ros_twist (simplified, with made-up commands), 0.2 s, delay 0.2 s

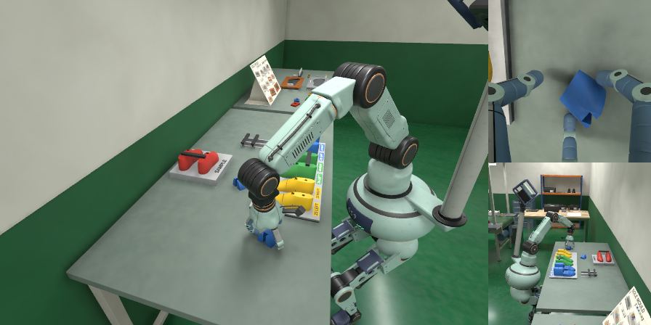R 467 101 22, -24 -16 -96, 80 53 -29, 72, tips 0 -44 146, 38 22 146, -38 22 146. Base. Camera 695 571 598, -25 -81 -54, -95 30 -1

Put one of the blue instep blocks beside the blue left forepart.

twist: {linear: {x: 0.000, y: 0.000, z: 0.000}, angular: {x: 0.00, y: 0.00, z: 0.00}}
gripper: {position: 0.048}
thumb: {thumb_x: 0.000, thumb_y: 0.036, thumb_z: 0.000}
index: {index_x: -0.026, index_y: -0.016, index_z: 0.000}
middle: {middle_x: 0.026, middle_y: -0.016, middle_z: 0.000}
cmd_vel: {linear: {x: 0.000, y: 0.000}, angular: {z: 0.00}}
